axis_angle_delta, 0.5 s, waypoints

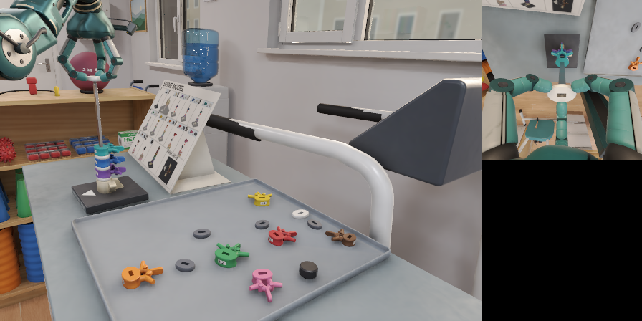R 447 392 1154, 0 0 -100, -46 -89 0, 35, tips 0 -26 136, 22 13 136, -22 13 136. Base. Camera 272 -439 1231, 55 77 -31, 82 -57 4

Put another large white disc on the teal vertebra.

position: 0.0 0.0 -0.7; gripper: 3.1; thumb: 0.0 0.0 -0.1; index: -0.1 -0.2 -0.1; middle: 0.1 -0.2 -0.1
base: 0.0 0.0 0.0
